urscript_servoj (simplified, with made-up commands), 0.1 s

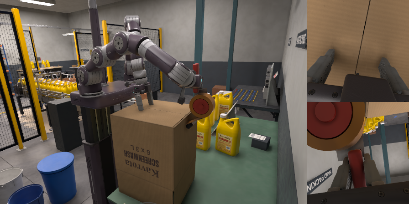R joints 6 55 3 64 -112 -82 56, 594 -39 630, 2 92 -39, -100 0 -4, 26. L joints -48 13 25 114 -20 23 66, 316 -50 503, 18 0 -98, 0 -100 0, 93. Torso joints 980. Base. Camera 837 -846 806, -49 82 -29, 86 50 -3
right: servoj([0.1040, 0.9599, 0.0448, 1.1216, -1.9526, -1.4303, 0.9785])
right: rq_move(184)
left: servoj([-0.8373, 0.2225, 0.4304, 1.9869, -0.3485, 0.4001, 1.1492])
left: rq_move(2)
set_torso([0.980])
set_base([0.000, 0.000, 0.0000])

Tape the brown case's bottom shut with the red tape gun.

right: servoj([0.1064, 0.9476, 0.0493, 1.1372, -1.9562, -1.4357, 0.9878])
right: rq_move(254)
left: servoj([-0.8346, 0.2263, 0.4404, 1.9878, -0.3612, 0.3839, 1.1611])
left: rq_move(0)
set_base([0.000, 0.000, 0.0002])
